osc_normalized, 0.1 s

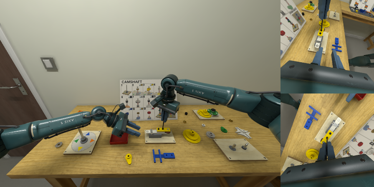R 500 -134 962, 1 -1 -100, 68 74 0, 4. L 457 8 925, 0 -85 -53, -100 0 0, 30. Base. Camera 121 -1 1313, 89 -1 -46, -1 -100 0

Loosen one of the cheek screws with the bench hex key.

[0.000, 0.000, 0.000, 0.000, 0.000, -0.256, 0.99, 0.000, 0.000, 0.000, 0.000, 0.000, 0.000, 0.46, 0.000, 0.000, 0.000]
